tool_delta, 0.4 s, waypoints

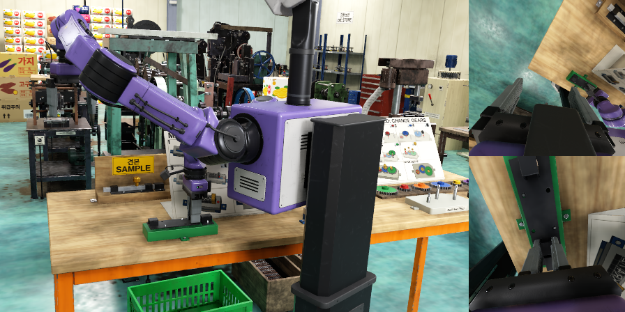R -98 509 1349, 0 100 0, -37 0 93, 21. L -415 191 1248, 0 100 0, 73 0 68, 94. Base. Camera 559, 1 23 97, 100 -5 0

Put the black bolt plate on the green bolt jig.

R500500502500501500479 L500500500 B500500500
